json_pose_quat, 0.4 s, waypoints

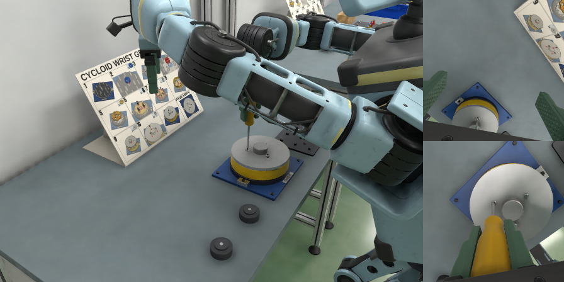R 419 40 187, 1 -1 -100, -49 -87 0, 27. L 617 188 302, 0 0 -100, 60 -80 0, 110. Base. Camera 12 855 688, 46 -70 -54, -84 -54 0
{"right": {"position": [0.419, 0.040, 0.187], "rotation": [0.004, 0.967, -0.255, 0.008], "gripper": 0.027}, "left": {"position": [0.617, 0.188, 0.302], "rotation": [0.002, 0.949, 0.315, 0.000], "gripper": 0.110}, "base": [0.000, 0.000, 0.000]}

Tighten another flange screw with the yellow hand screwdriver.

{"right": {"position": [0.420, 0.041, 0.171], "rotation": [0.002, 0.885, -0.467, 0.001], "gripper": 0.000}, "left": {"position": [0.618, 0.188, 0.302]}}
